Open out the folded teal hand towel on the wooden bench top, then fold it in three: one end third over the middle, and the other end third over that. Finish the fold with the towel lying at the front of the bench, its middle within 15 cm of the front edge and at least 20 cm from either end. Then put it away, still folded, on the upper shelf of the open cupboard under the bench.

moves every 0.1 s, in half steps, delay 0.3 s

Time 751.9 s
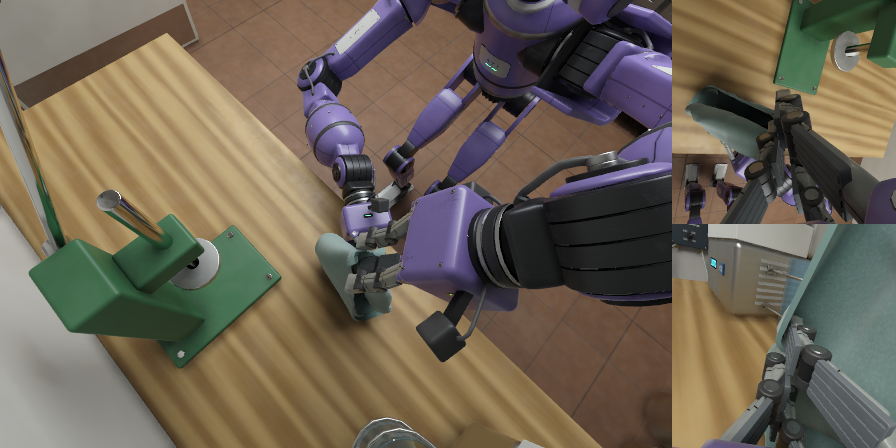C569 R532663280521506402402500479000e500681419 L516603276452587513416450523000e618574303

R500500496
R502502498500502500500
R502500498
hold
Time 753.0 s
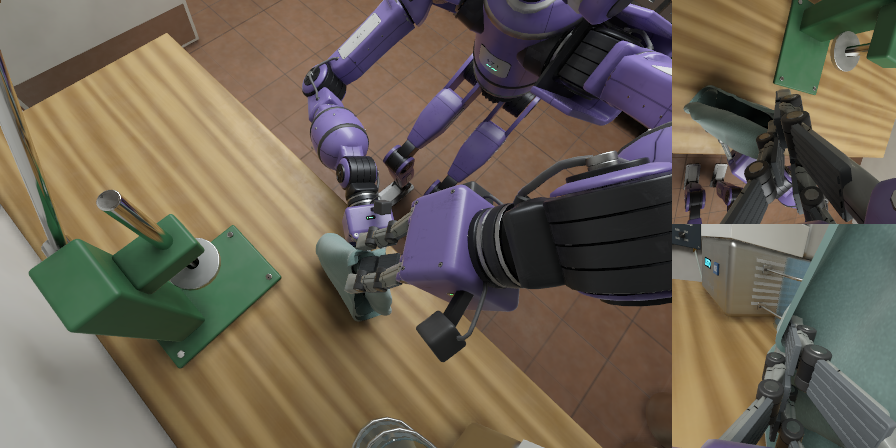C569 R532663279518506402402501482000e503684418 L516603277452587513416450523000e618574303

R484468544510506519500e470474521 L527484489503498508500
R479460552512510525500e464464521 L533480487503498510500
R477452556515510529500e457452518 L537478485503496512500
R477446552515510531500e457442510 L537476485505496512500e547518488
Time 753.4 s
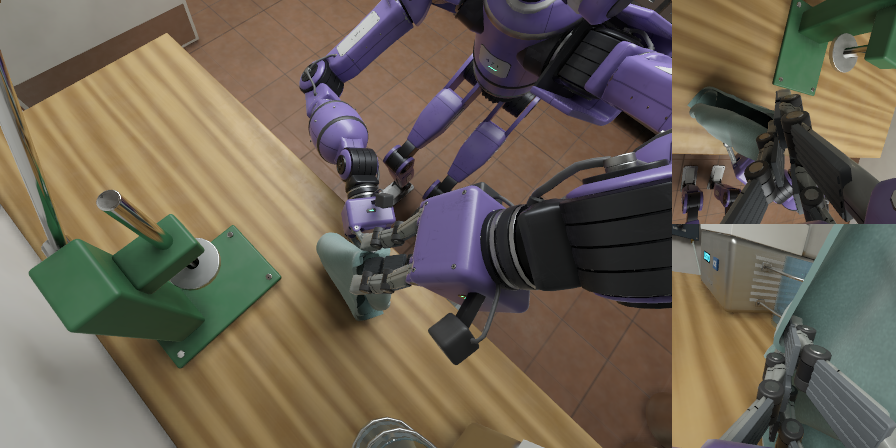C569 R530660284515512402401494484000e499681421 L519601275449585513418447521000e624575302

R476442544513512535500e460434500 L535474485503496512500
R475438534513512537500 L535474485503496514500
R477434528511512537500 L533472487503496516500
R478428524512512539500 L533470489503496514500e539520492
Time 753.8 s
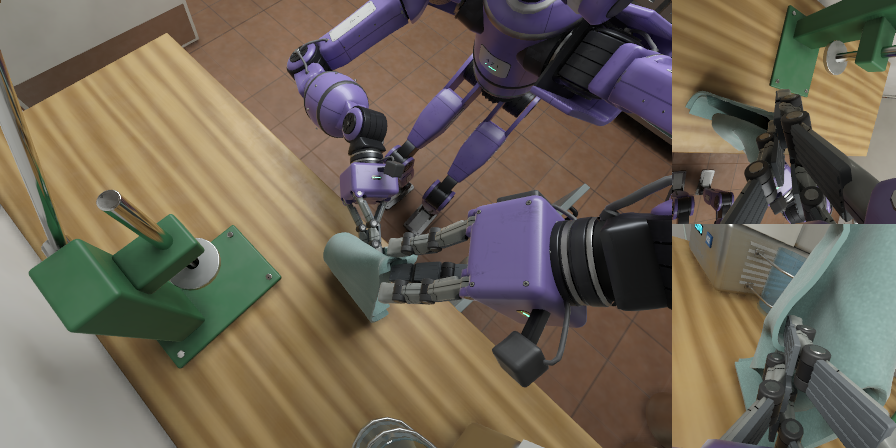C569 R525649296503524403404474490000e490670424 L527596272441580513422440518000e634577300

R478430522512512541500 L533470489503496514500
R478428520512512539500 L531474485503494514500
R477428516512512539500 L527474485503494514500
R479424512513512537500 L521476488503496514500
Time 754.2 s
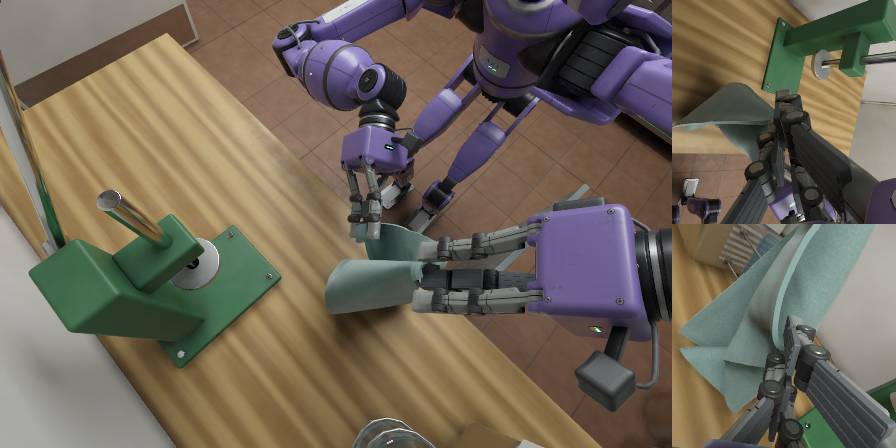C569 R521637301489530405413451495000e485657421 L533591270434574513428433515000e641580299

R479422508515510535500 L517478486503496514500
R480420504517508535500 L513480485503494514500
R480418500517508535500 L511484485501494514500
R482416500517508533500 L509484485501494514500
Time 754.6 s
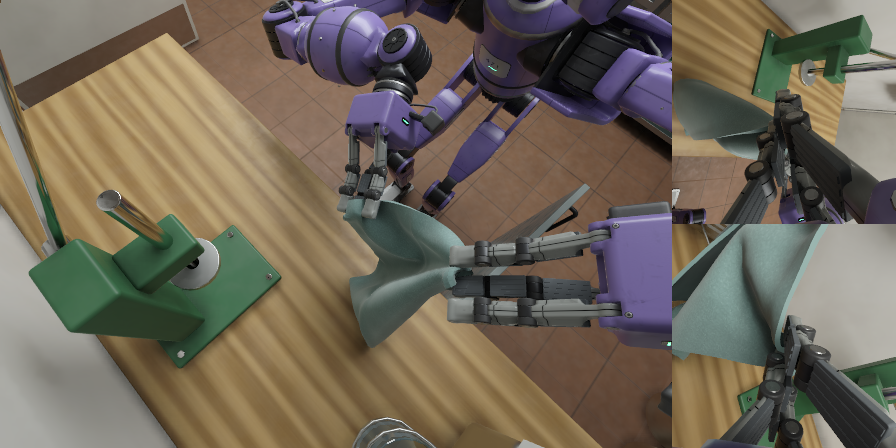C569 R516619305469532411433426496000e482635414 L539584267425565511435424510000e650583299

R482416500517508533500 L511484485501494514500
R480418500517508533500 L509482487501494514500
R482420500517508533500 L509484487501496514500
R484426499517506529500 L507486487501496512500
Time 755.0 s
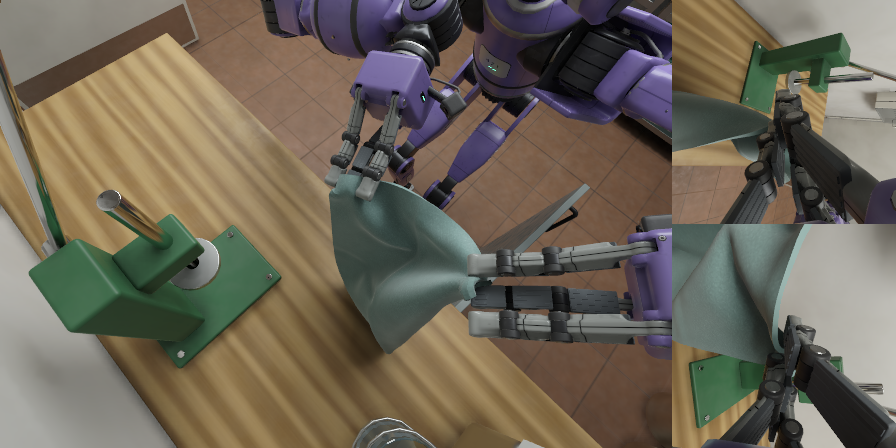C569 R512603305457534416451413490000e483620409 L541581264419558509442419506000e653585299

R486436499514506525500 L507488489501496510500
R488456499510504517500 L503490494501496508500
R494472501505502512500 L502496496
R496488500 L500498498
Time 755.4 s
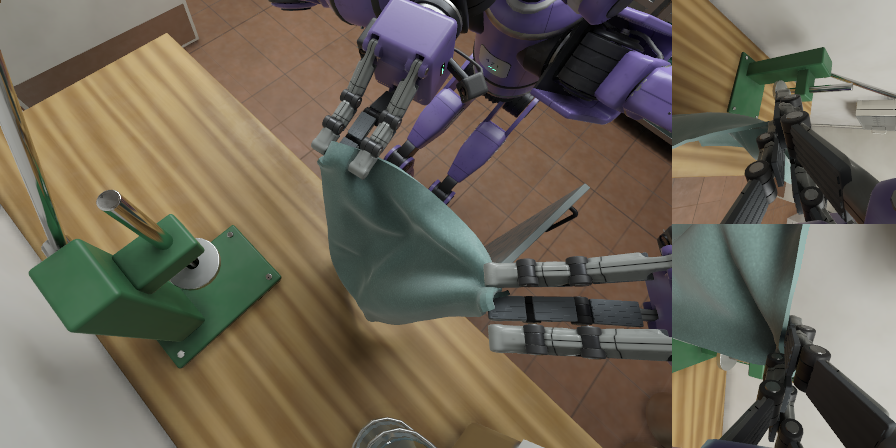C569 R508586305445533423472406480000e488604405 L543578261414550506450413504000e657587300

hold
R500500500
hold
hold
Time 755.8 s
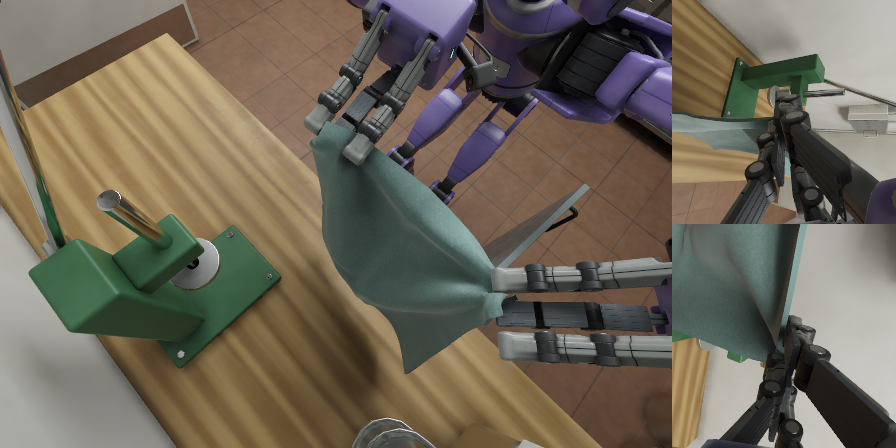C569 R506579305440531426481405475000e490598404 L544576260412547505453412503000e659587300

hold
hold
hold
hold
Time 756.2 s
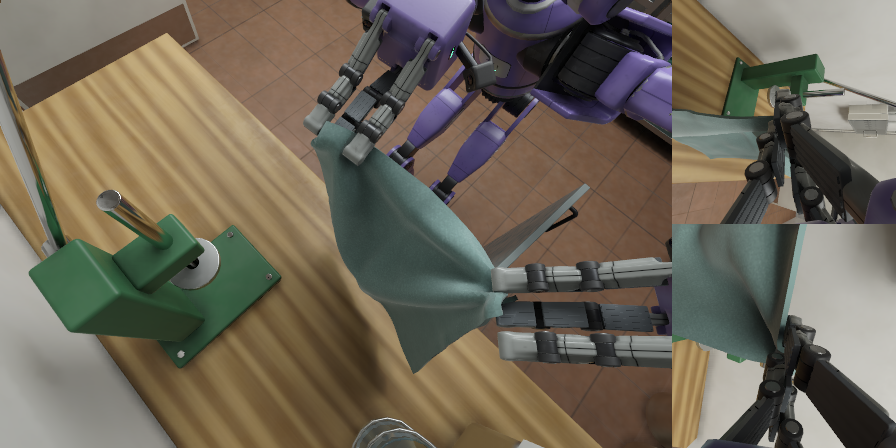C569 R506579305440531426481405476000e490598404 L544576260412547505453412503000e659587300

hold
hold
hold
hold
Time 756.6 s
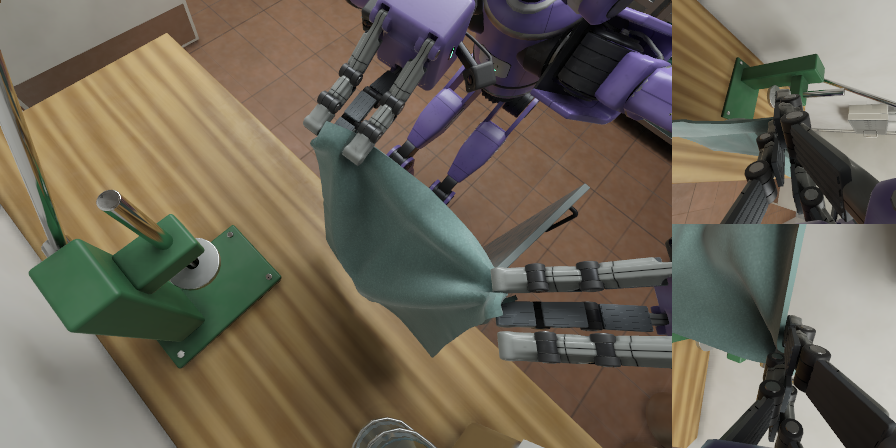C569 R506579305440531426481405476000e490598404 L544576260412547505453412503000e659587300

hold
hold
hold
hold
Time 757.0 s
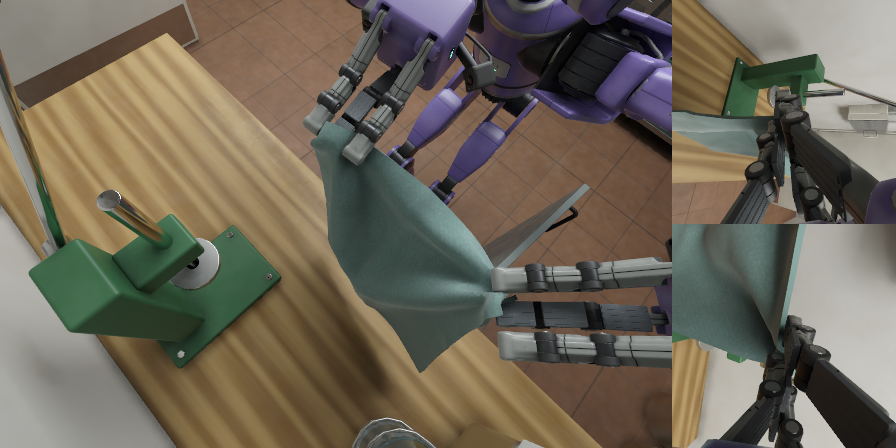C569 R506579305440531426481405476000e490598404 L544576260412547505453412503000e659587300

hold
hold
hold
hold
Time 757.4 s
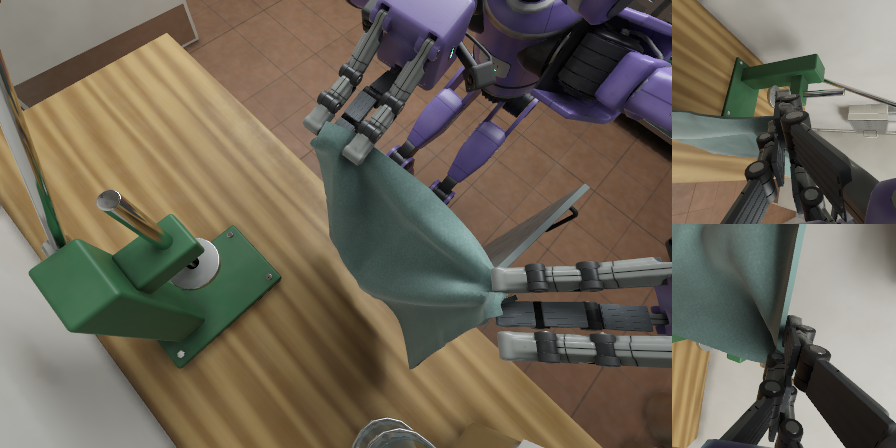C569 R506579305440531426481405476000e490598404 L544576260412547505453412503000e659587300

hold
hold
hold
hold
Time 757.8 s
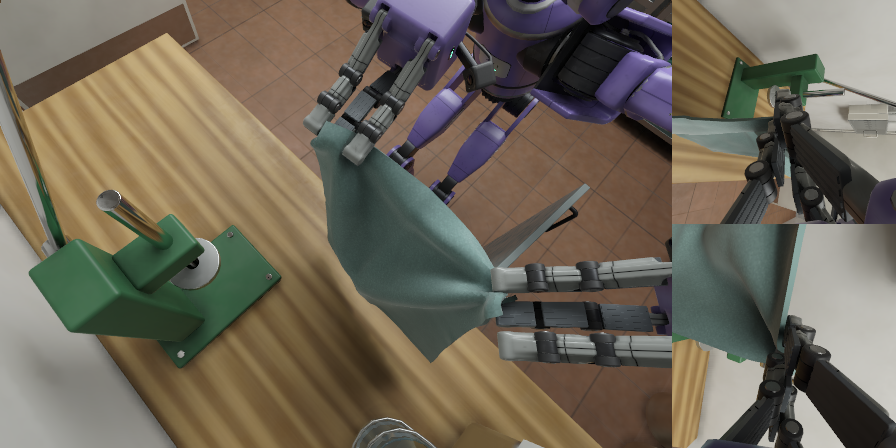C569 R506579305440531426481405476000e490598404 L544576260412547505453412503000e659587300

hold
hold
hold
hold
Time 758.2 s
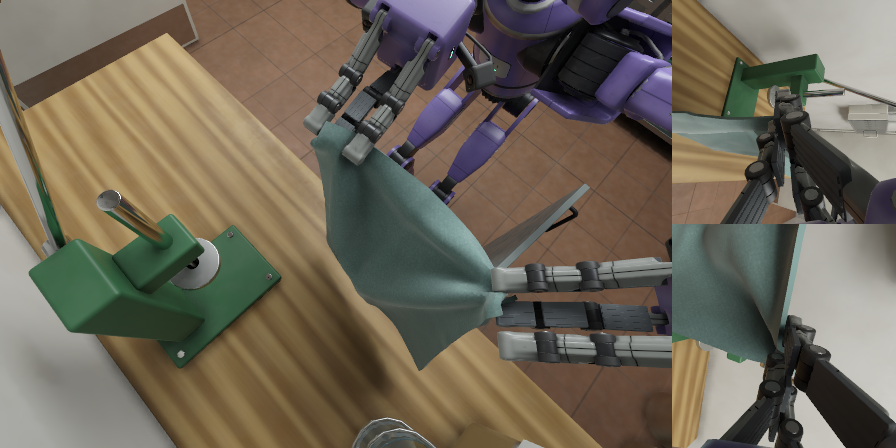C569 R506579305440531426481405476000e490598404 L544576260412547505453412503000e659587300

hold
hold
hold
hold
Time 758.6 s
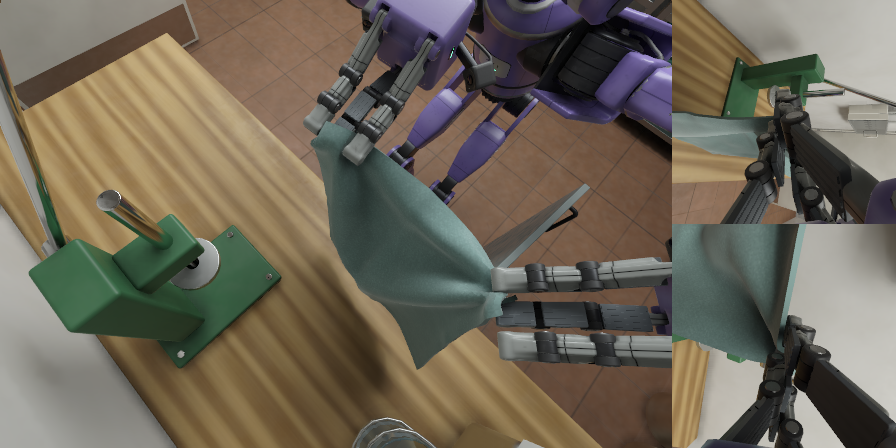C569 R506579305440531426481405476000e490598404 L544576260412547505453412503000e659587300

hold
hold
hold
hold
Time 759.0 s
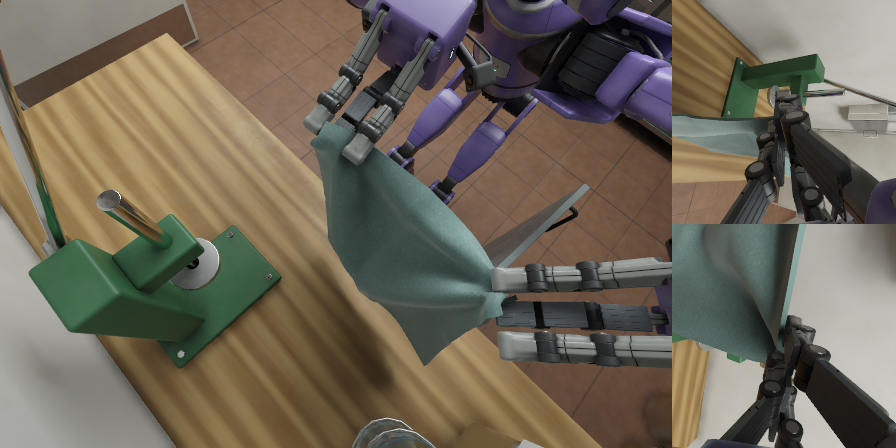C569 R506579305440531426481405476000e490598404 L544576260412547505453412503000e659587300

hold
hold
hold
hold
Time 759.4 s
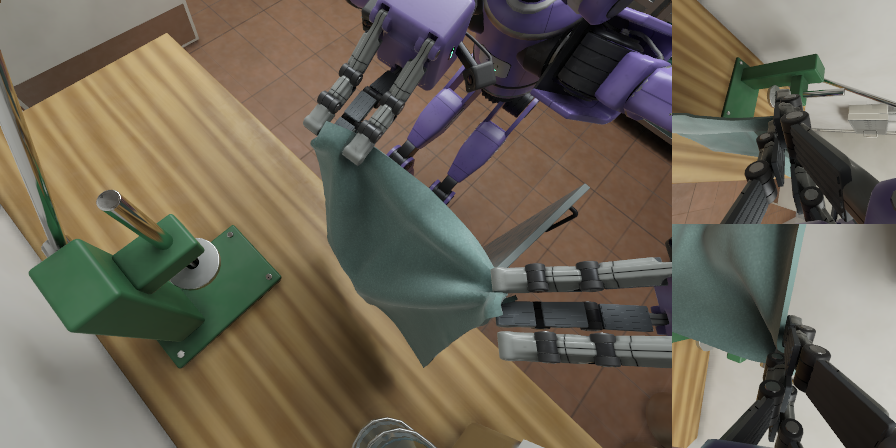C569 R506579305440531426481405476000e490598404 L544576260412547505453412503000e659587300

hold
hold
hold
hold
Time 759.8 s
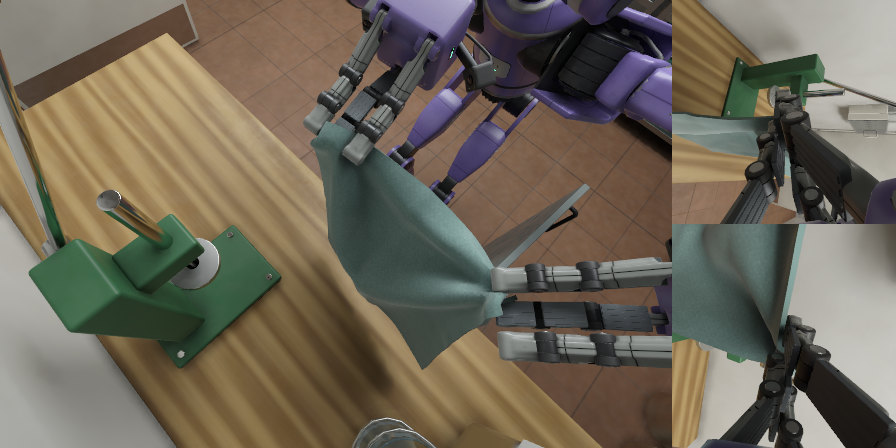C569 R506579305440531426481405476000e490598404 L544576260412547505453412503000e659587300

hold
hold
hold
hold
